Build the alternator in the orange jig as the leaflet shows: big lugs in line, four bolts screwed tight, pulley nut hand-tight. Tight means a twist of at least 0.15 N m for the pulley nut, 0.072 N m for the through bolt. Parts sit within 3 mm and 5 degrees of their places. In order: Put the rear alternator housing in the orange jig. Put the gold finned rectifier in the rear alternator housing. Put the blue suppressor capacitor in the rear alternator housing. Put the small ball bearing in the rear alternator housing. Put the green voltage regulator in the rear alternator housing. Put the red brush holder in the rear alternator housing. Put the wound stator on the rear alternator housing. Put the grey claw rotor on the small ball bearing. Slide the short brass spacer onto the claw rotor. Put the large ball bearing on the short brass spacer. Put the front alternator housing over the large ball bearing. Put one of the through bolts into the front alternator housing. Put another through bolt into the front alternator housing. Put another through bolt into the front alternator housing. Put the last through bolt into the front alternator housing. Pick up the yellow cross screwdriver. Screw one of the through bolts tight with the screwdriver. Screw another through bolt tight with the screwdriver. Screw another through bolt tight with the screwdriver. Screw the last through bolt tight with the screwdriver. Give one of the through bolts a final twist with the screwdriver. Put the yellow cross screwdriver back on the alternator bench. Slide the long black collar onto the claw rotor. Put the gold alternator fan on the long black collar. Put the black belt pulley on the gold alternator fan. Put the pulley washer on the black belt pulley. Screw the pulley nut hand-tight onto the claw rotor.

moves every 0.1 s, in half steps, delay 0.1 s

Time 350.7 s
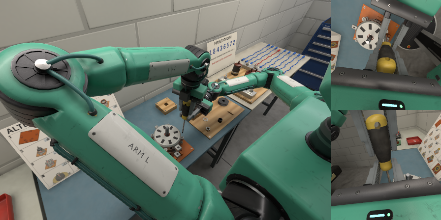C545 R518618357432506427427500568027e644617428 L520610357499600499584500446033e456535295

L500498497
L500480497
L500450497
L500422497
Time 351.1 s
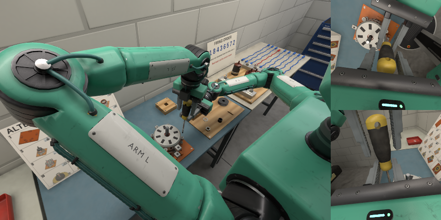C545 R518618357432506427427500568027e643617428 L520607358499600498584500446046e457534294

L503406497e512472478
R489500503510500499500 L488414487500490500500e508474465
R463502511528498495500 L460438472500470500500e491484442
R439508520548494493500 L430470456501460499500e470502423
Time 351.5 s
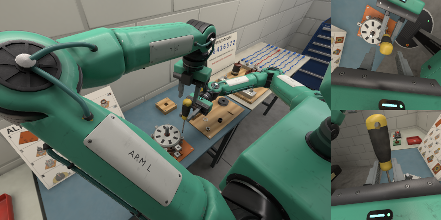C545 R516619358432510427427497568027e639610430 L519589356499600499587500451046e457528285

R427518531565490490500 L406496440501464499500e455522410
R430530542574484487500 L398514431500470500500e450540404
R437538555575480486500 L400522430501474501500e454550403
R445548567574476485500 L402526433501476501500e460554403
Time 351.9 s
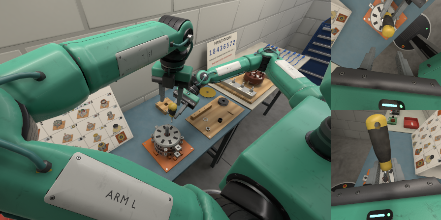C545 R503623364440543433421476556027e624588431 L502589346500600499596500472046e450533269

R452556577571472482500 L402526436500474500500e464558404
R459562584568466479500 L402526436499474501500e469564410
R466570591566462476500 L402528436499476501500e476568412
R471576597563460473500 L404530437500476500500e483570416
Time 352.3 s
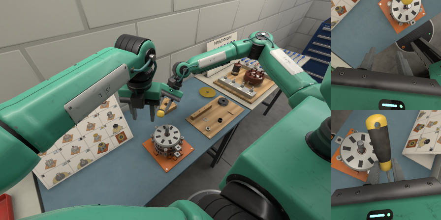C545 R491636383464584459407468516027e598569423 L477595330500600500600500493046e441550243

R478578599559458469500 L408532439500472500500e489570422
R474580594552456470500 L426530449500470503500
R463582580542456474500 L453524468500470503500
R453586561527458482500 L478516485499476501500
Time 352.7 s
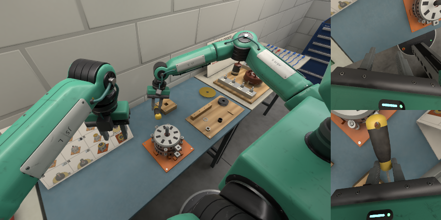C545 R485650401490599487403487481027e582570416 L460602319501600500599499511046e439561230

R444584534513464490500 L493506496
R453580515503474497500 L503498500
R473572501500486500500 L504496499501500501500
R493558496
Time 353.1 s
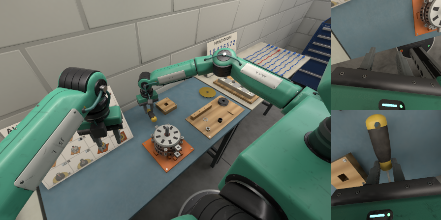C545 R474667411501600499411501455027e564585405 L457604317501600500598499522046e439564228

R503540494
R503522497
R503508497
hold
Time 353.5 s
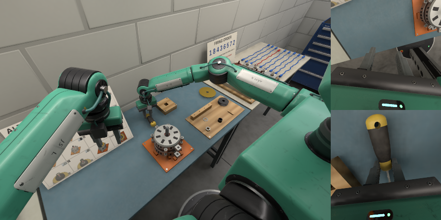C545 R473675411501600499411500454027e561591403 L457604317500600500598500522046e439564227

hold
hold
L504498502
L504498504
hold
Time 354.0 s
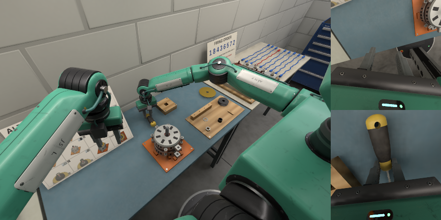C545 R473675411501600499411500454026e561591403 L457604317500600500598500522046e439564227

hold
hold
R503498500500500500500
hold
hold
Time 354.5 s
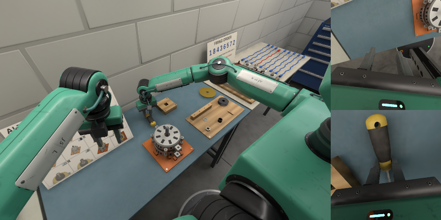C545 R473675411501600499411501454026e561591403 L457604318500600500598499522046e439563228

L504496499
R503498497500500500512
R503498497
hold
